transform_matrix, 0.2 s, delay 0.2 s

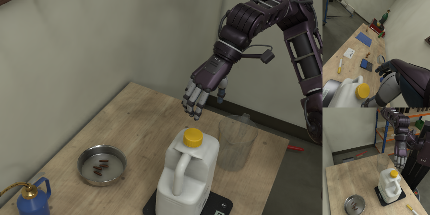R 399 -212 378, 0 0 -100, 90 44 0, 72, tips 13 -3 104, 18 82 106, 4 82 105, -11 82 102, -23 81 89. Camera 730 388 934, -26 -72 -64, -95 30 6
matrix: -0.436 0.900 0.000 0.399 0.900 0.436 0.001 -0.212 0.001 0.001 -1.000 0.378; gripper: 0.072; thumb: 0.013 -0.003 0.104; index: 0.018 0.082 0.106; middle: 0.004 0.082 0.105; ring: -0.011 0.082 0.102; little: -0.023 0.081 0.089

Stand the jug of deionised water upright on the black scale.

matrix: -0.437 0.900 -0.003 0.398 0.900 0.437 0.002 -0.212 0.003 -0.002 -1.000 0.381; thumb: 0.013 -0.004 0.104; ring: -0.011 0.083 0.102; little: -0.024 0.082 0.089
